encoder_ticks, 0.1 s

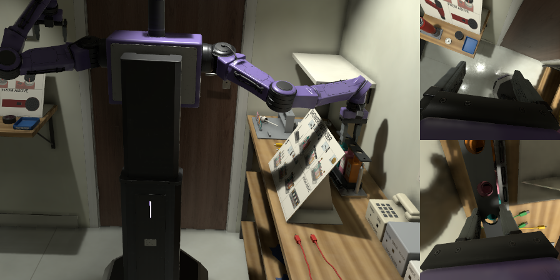R joints 110 142 84 78 -70 -113 -29, -1 -763 163, 0 -1 -100, -5 100 -1, 39. L joints 106 124 126 138 -21 -137 -102, 257 449 450, 41 14 -90, 19 -98 -7, 94. Torso joints 824. Base. Camera -1540 -154 828, 91 -4 -41, -2 -100 5
3303,3661,3001,2932,1253,763,1713,39,3249,3454,3487,3618,1813,486,884,94,824,0,0,2048

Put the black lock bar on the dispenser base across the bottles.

3305,3665,2996,2937,1250,768,1714,29,3249,3454,3487,3618,1813,486,884,94,824,0,0,2048
